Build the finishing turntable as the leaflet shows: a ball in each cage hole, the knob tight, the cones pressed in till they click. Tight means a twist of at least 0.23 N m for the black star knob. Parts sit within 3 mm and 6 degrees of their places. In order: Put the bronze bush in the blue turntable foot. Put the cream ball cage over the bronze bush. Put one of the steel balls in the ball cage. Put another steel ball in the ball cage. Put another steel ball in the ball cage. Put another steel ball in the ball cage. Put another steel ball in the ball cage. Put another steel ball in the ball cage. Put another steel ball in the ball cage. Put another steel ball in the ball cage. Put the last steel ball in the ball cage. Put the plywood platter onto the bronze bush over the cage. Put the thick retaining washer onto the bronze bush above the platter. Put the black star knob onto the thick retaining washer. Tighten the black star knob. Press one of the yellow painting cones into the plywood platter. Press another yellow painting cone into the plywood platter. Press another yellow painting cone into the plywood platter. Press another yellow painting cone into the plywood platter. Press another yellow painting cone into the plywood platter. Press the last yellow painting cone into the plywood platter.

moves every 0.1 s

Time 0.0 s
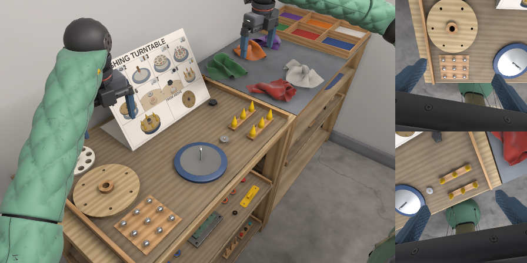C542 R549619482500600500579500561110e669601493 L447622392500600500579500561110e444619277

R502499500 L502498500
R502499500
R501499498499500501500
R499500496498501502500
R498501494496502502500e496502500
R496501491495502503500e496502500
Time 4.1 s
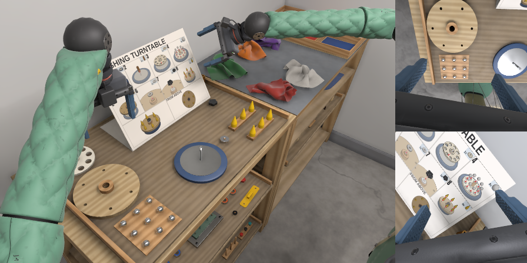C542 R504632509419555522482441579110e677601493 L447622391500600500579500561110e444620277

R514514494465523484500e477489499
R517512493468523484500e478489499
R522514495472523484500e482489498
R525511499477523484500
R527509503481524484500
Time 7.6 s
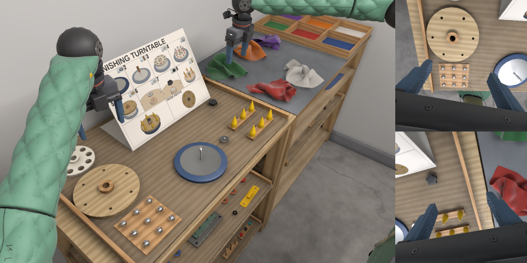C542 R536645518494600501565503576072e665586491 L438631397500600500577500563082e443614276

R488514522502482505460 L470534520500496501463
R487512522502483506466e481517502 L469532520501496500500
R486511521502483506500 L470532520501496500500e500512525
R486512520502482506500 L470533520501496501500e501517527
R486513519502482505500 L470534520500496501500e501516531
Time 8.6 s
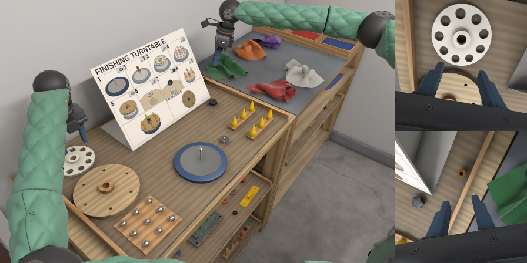C542 R516661538475597496503505600036e650603491 L404668419501600500568500574056e444624298

R477512505502482506500 L478534515500497501500
R478515502502482505500 L484532512500497501500
R482518501502483505500 L492523506
R487521500502484505500e471523492 L499512502
R494515500502490504500e478516494 L502503499
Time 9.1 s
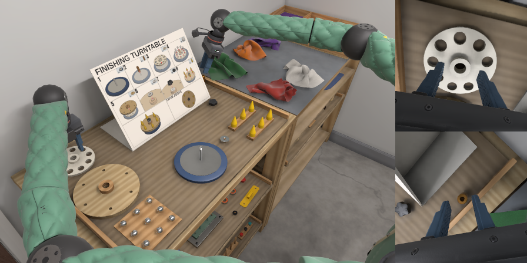C542 R506670539469595490473501596036e639612488 L397681424500600499565500576056e446629306

R500509500
R502502500
hold
hold
hold
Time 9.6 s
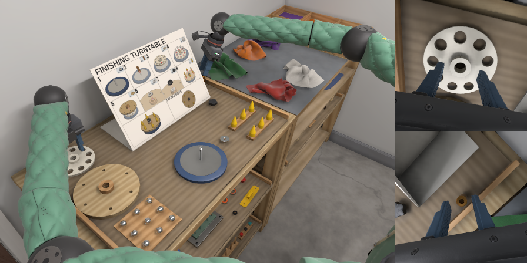C542 R505673539468594490470500595036e639614488 L397681423500600500565500576056e446629305

L501498500
hold
L502496500
hold
L502496499
hold
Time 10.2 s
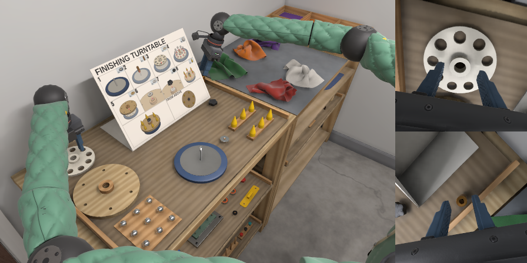C542 R506673539468594490470500595036e639614488 L398681423500600500565501576056e446629305

hold
R501511499499500500500
R501522499
R501521499
R501511499
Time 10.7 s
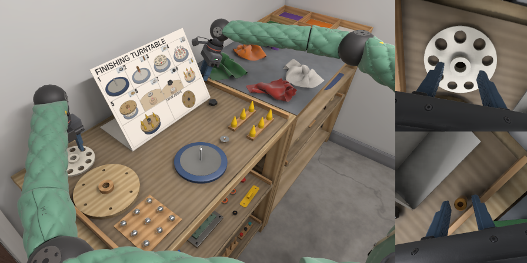C542 R505680539468594489470501595036e638618488 L398681423500600500565500576056e446629305

R502503499
hold
hold
R502499500500500500464
R501499500
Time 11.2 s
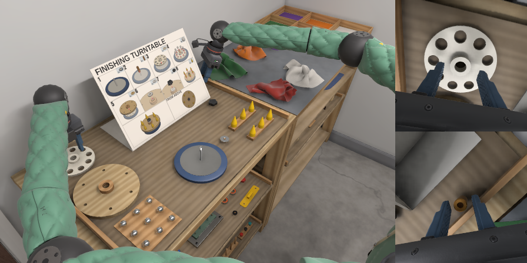C542 R505681539468594489470500595036e638619488 L398681423500600500565500576056e446629305

hold
hold
hold
hold
R502497499
R502493499
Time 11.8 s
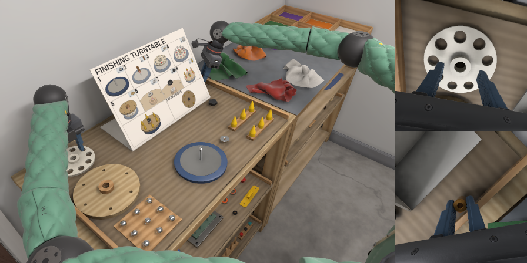C542 R505681539468594489470501595019e638619488 L398681423500600500565500576056e446629305

R504488498
R514479490e508493501
R526473481e525489506
R531475469e533492507
R528484458e530497506 Le503502513
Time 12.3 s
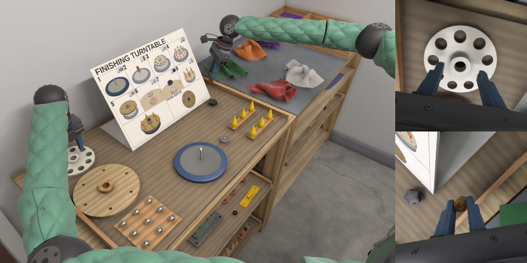C542 R514672531468594490470500595019e652613491 L398681423500600500565501576056e446629305

R518487451e522495503
R508490446e511496501
R499490446
R496489446
R494489444
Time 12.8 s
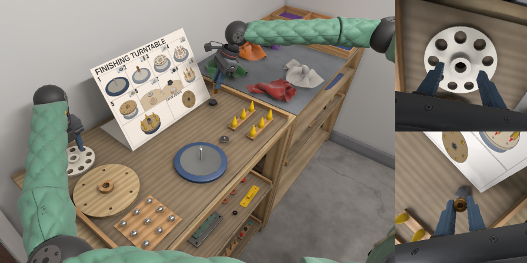C542 R517667503468594490470500595019e662608493 L397681423500600500565500576056e446629305

R494489445e488496499
R493489446e485495498 Le503504512
R492489444e481495497 L502498500
R492492445e480499497 Le503509512
R491487447e478497497
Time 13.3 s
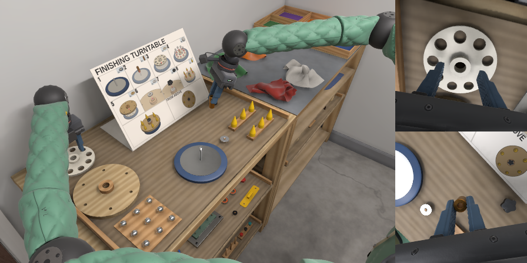C542 R512661471468594490470500595019e657604492 L397681423500600500565500576056e446630306

R491488447e475494496
R492491446e473496495 L502500499500500500500
R491489447e474496495
R491489447e472497494
R491491447e468496492 L502498500
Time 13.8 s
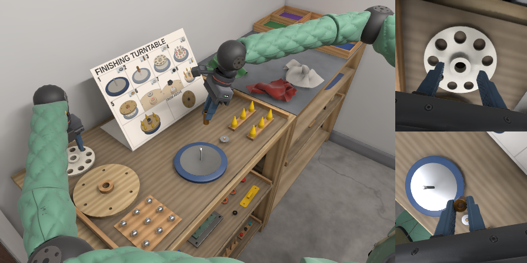C542 R507657441468594489470500595019e645599489 L397681423500600500565500576056e446629306

R491493446e469497492
R493500453e470503492
R495508461e474507493
R497510478
R500507492 L502498500
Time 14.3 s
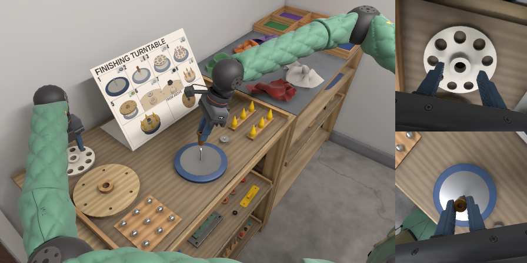C542 R503660422468594489470500595019e633597486 L398681423500600500565500576056e446629306

R501503499
R502500500500500501500
hold
hold
R501500500
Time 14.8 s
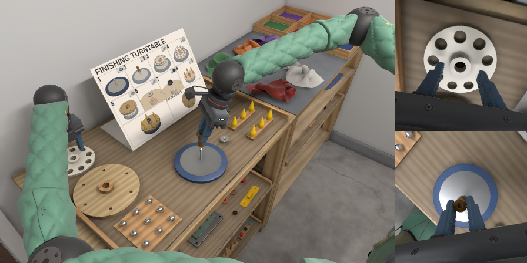C542 R503661422467594489470500595019e633598486 L398681423500600500565500576056e446629306

R501503500
R501505500
R502506500
R502504500
hold
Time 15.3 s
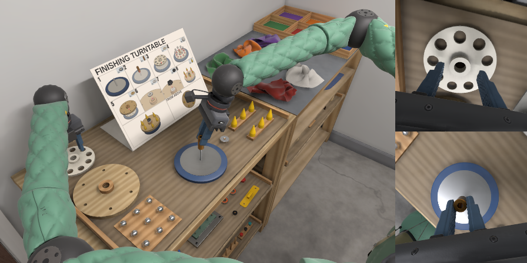C542 R503664422467594489470500595019e633600486 L398681423500600500565500576056e446629306

hold
hold
R502510499
R502521499 L501499500
R501527500e492516498 L501504500
R501524500500500499500e492516498 L500509500501500500500
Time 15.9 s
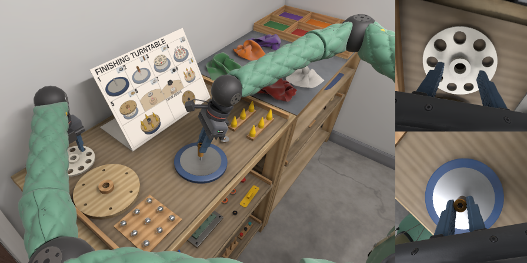C542 R503673422468594489470500595019e632604486 L397683424500600500565500576056e446630306

R502516500e495513499 L500510499
R502509500 L501507499
R502502500 L502503500500500500500
hold
hold
R501499500500500500514 L501498499500500500460
